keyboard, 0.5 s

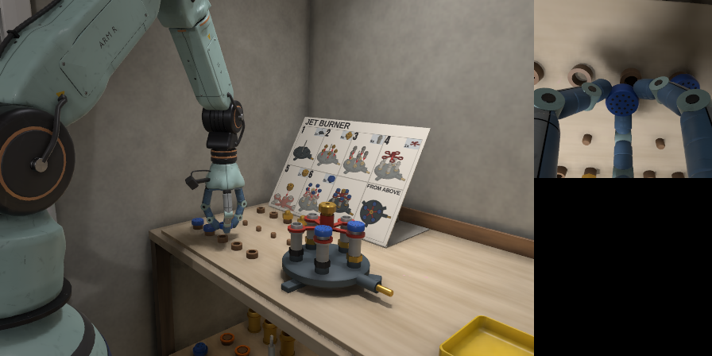R -97 324 908, 0 100 -1, -24 1 97, 26, tips 0 -21 146, 17 10 146, -19 11 146. Camera 379, 0 23 97, 100 0 0

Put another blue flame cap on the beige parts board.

> a7 f4 w4 x15
